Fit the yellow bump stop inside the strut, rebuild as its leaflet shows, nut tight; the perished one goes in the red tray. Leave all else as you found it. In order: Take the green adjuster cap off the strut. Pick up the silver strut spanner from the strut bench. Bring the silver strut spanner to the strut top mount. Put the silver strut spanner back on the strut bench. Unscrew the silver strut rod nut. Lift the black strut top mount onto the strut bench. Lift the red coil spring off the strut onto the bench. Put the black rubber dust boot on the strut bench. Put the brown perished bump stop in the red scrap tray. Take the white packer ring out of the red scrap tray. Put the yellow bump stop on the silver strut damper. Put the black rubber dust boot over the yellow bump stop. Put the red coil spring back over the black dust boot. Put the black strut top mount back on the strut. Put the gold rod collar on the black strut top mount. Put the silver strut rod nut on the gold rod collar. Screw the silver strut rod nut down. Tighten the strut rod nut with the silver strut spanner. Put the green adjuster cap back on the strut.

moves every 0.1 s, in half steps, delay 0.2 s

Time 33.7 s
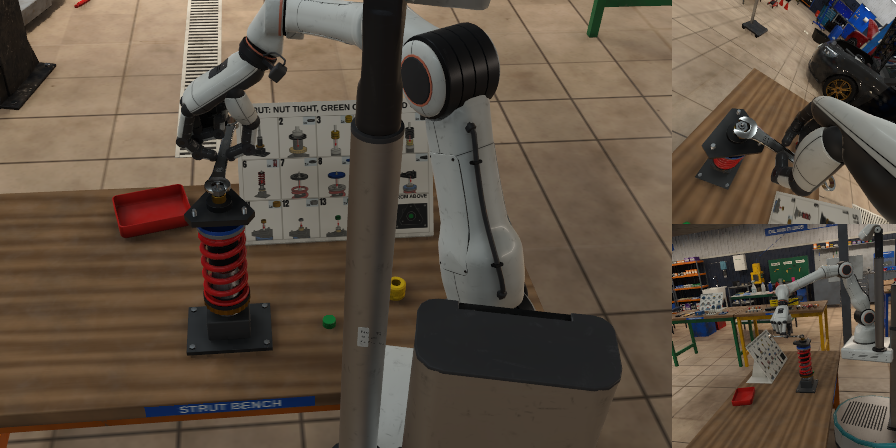C539 R450708553507600494400507497003t525547655i526582656m509562595r486559585l469557577e533621477

R475498491500470500500i500499500
R477496491500470500500
R480496490500470500500
R480496488498470500500i500498500
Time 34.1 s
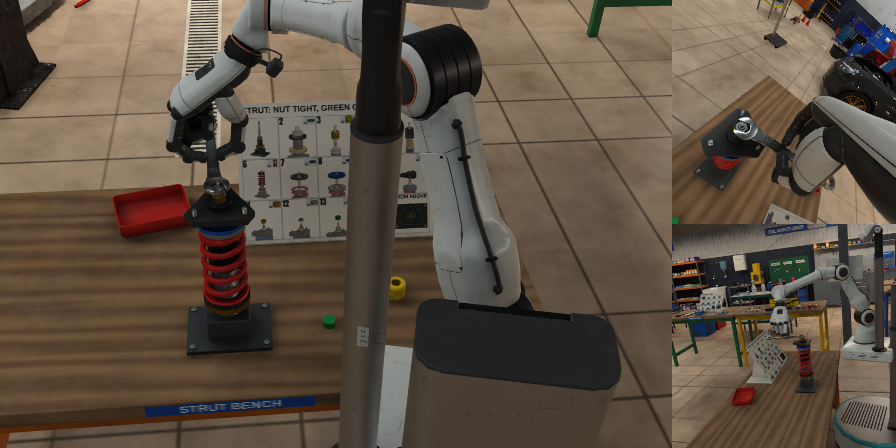C539 R445708552508600496403507477003t524547655i526582656m509562595r486559585l469557577e528625482

R480496488498472500500
R480498486500472500500
R483496484500472502500
R493498492497484504500
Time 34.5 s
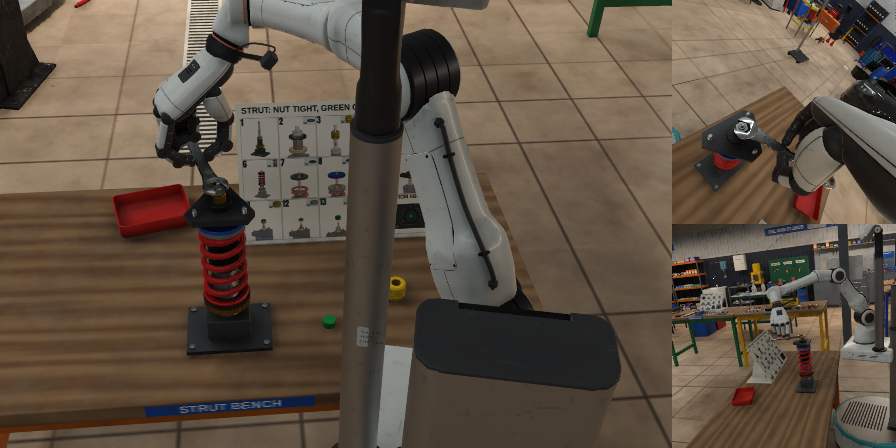C539 R440708550509600498410507456003t524548655i526583657m509562595r486559585l469557577e522629487

R502496498494494509500
R507496504492500511500
R507498504492500511500
R501500504
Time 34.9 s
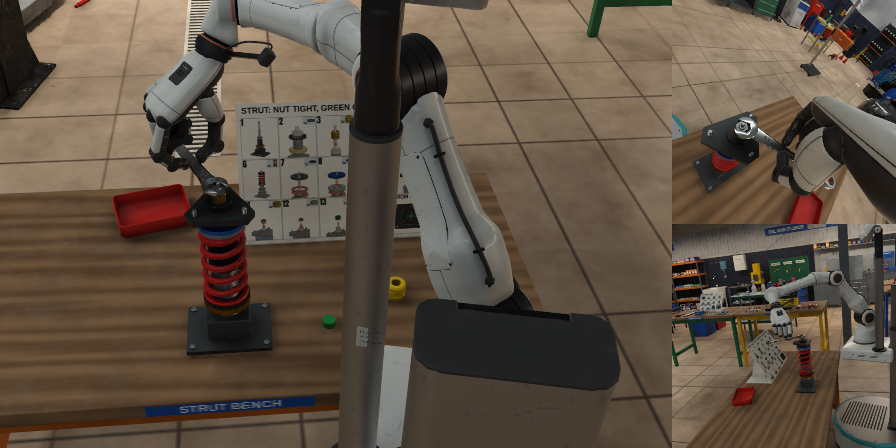C539 R438708548505600497417503444003t524548655i525583657m509562595r486559585l469557577e520631490

R495498505t501506498i501496498r500500499l501500499
R491496506t500506497i501495497m500501498r500501498l501501498
R492496507
R497498505t499507497i501494497m500501496r500501497l500501498
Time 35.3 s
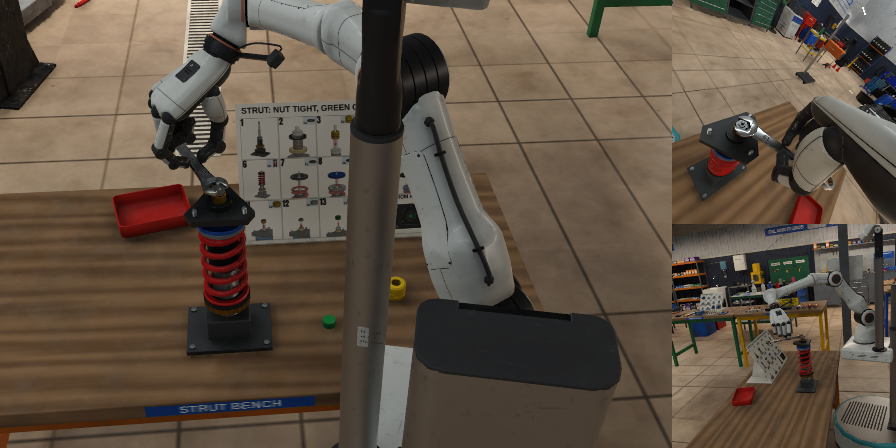C539 R438708549501600493417497444002t525549655i525583657m509562595r486559585l469557577e520633492

hold
Rm500501497r500501497l500501498
hold
R500496498
